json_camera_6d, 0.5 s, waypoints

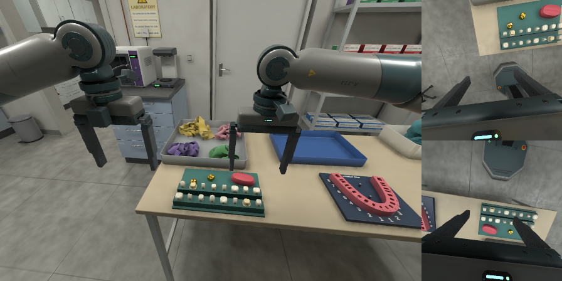R 128 72 470, 0 85 53, -100 -5 8, 128. L -211 56 430, 0 85 53, 100 5 -8, 128. Base. Head 6 32. Camera 537, 0 -85 -53
{"right": {"position": [0.128, 0.072, 0.470], "rotation": [-0.096, 0.525, -0.846, -0.995, -0.049, 0.082], "gripper": 0.128}, "left": {"position": [-0.211, 0.056, 0.430], "rotation": [0.095, -0.525, 0.846, 0.996, 0.048, -0.081], "gripper": 0.128}, "base": [0.000, 0.000, 0.000], "head": [0.096, 0.554]}

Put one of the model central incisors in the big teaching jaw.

{"right": {"position": [0.128, 0.073, 0.469], "rotation": [-0.096, 0.526, -0.845, -0.995, -0.051, 0.081], "gripper": 0.128}, "left": {"position": [-0.211, 0.056, 0.429], "rotation": [0.095, -0.527, 0.845, 0.996, 0.050, -0.081], "gripper": 0.128}, "base": [0.024, 0.003, 0.102], "head": [0.096, 0.554]}
